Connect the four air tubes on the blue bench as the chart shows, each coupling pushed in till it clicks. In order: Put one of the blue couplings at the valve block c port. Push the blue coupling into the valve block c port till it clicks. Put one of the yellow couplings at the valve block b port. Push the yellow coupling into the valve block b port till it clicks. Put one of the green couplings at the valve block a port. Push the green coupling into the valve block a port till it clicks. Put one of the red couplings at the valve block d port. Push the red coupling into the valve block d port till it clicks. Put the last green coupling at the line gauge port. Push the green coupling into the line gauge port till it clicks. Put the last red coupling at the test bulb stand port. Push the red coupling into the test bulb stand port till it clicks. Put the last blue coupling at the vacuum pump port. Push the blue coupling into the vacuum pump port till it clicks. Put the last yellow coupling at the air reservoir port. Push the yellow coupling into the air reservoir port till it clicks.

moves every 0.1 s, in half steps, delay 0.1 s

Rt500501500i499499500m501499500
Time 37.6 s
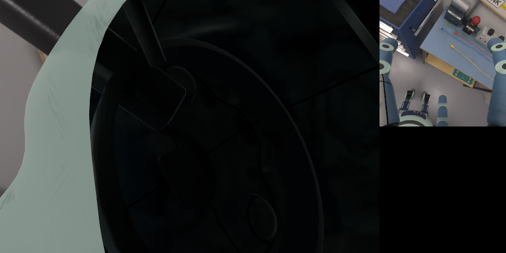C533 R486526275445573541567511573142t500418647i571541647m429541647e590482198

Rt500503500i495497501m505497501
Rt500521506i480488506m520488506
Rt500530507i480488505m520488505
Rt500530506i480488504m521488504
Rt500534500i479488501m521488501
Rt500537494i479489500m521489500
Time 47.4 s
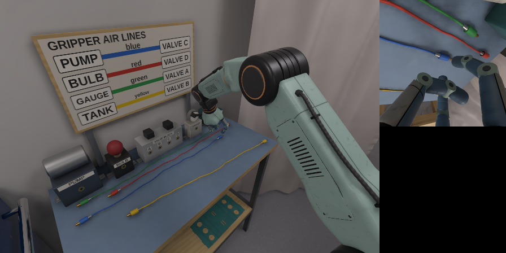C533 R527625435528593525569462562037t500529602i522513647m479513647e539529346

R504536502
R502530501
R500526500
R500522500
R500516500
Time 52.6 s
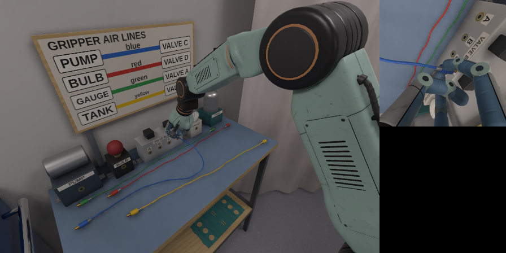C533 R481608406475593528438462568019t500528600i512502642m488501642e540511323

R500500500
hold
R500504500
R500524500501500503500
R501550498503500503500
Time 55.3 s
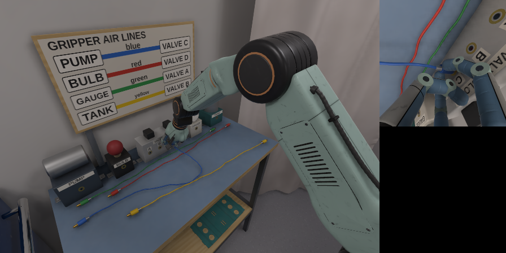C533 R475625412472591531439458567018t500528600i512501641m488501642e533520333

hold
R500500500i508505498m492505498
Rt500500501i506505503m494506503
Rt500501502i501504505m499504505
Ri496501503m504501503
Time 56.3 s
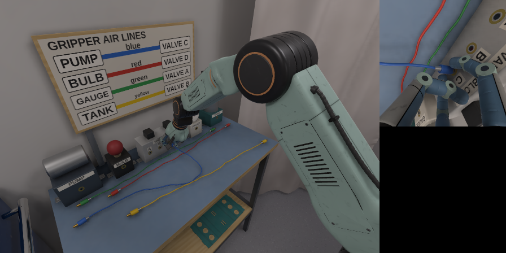C533 R475625412472591531439458567032t500529602i519510646m481511646e533520332

R514504488503502503500
R519504486505502504500
R516504487i499500500
R509502493502500501500
hold
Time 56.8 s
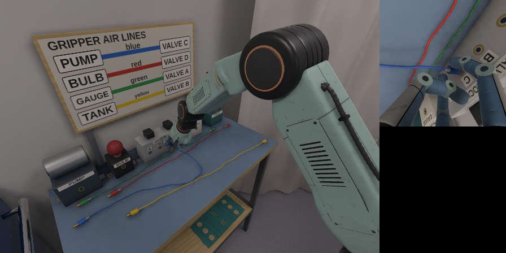C533 R478626409470589533440455566032t500529602i518511647m482511647e534518330

hold
hold
Ri492495500m508495500
Ri489494498m511493498
Ri488493497m512493497
Ri489494496m511494496
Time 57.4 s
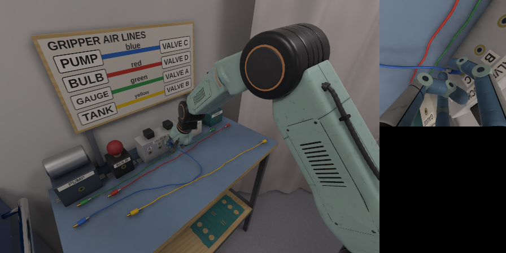C533 R478626409470589534440455566023t500529602i513508647m487507647e535517330

Ri487493495m510495496
Ri486494494m515493492
Rm517494490
Rt500500499m519495488
Rt500499498m521497488
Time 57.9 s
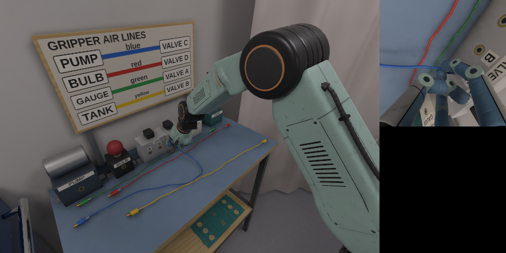C533 R478626409470589534440455566014t500529602i508501646m492501646e535517330

Rm522499488
hold
hold
hold
R491496505
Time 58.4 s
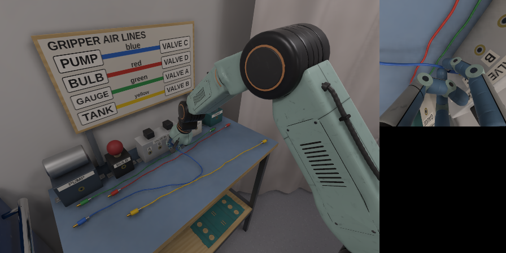C533 R478626409470589534440455566014t500528600i511501647m494502645e535517330

R485494511
R483494515t500501502m504501497
R484496517m505503497
R483498519t500500499m507508497
R483498521m511511496
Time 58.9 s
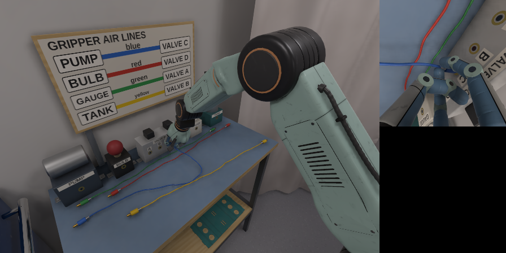C533 R476625411470590533440455567016t500528602i510495645m493496643e534519331

R481498520m512510497
R480498522m513509498
R482498518
R482496518
R483498519
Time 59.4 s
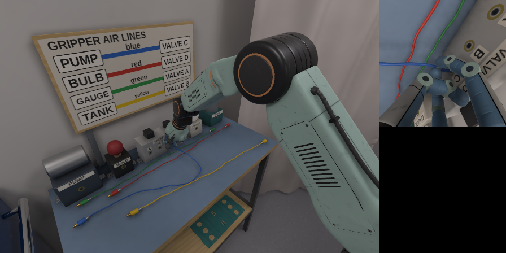C533 R474625413471590533440456567020t500528600i510490643m493491640e532521333

R485500520t500501502m505514503
R486502518t500501503m503515506
R484504517m501516507
R485504515t500500499m500516507
R486504514t500497498m499517508
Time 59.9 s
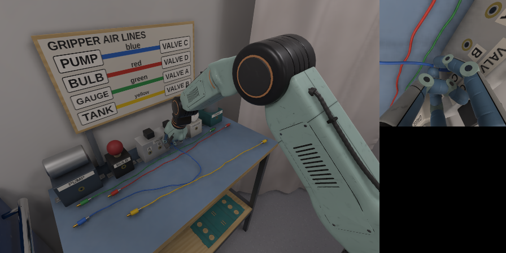C533 R473625414471590533440456567025t500529602i510487642m492487640e532522334

R495502507t500496499m497518508
R505502498
R512504492
R515504489t500503500m510512499
R511502494t500503501m515508495
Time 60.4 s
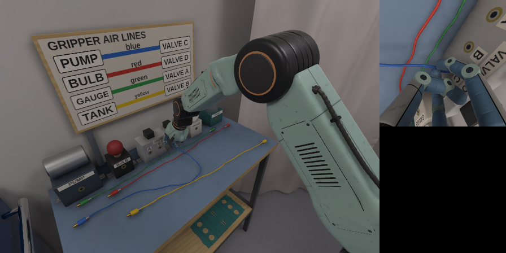C533 R474625412470589533440455567015t500525601i506494643m488495645e533520332

Rm520505491
Rm524503488
R499500502t500501501m524502488
Rt500500499i505503500m505507497
Rt500500498i508505499m495510499
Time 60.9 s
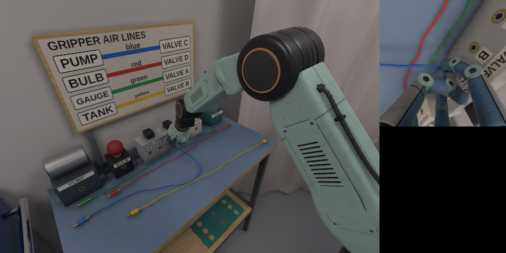C533 R476625411470589534440455567014t500528602i509500646m492501645e534519331

Ri508506499m494509499
Ri507507499m493507499
Rt500500501i510506500m491504499
Ri506504501m487503501
Rt500500502i503503502m491503503
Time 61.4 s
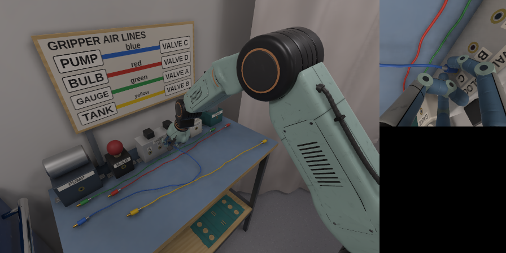C533 R476625411470589534440455566028t500528600i520507645m486509643e534519331

Ri499503502m496502504
hold
hold
Ri499501500m501500500
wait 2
R502484490
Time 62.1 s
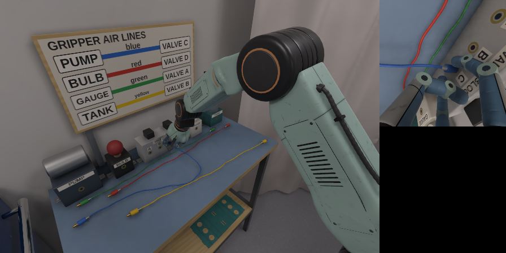C533 R476625411470589534440455566036t500528602i521512647m478512646e534519331

R503466477
R500456454500496500500
R492454436500490500500
R486462429498480499500
R483472432499470497500
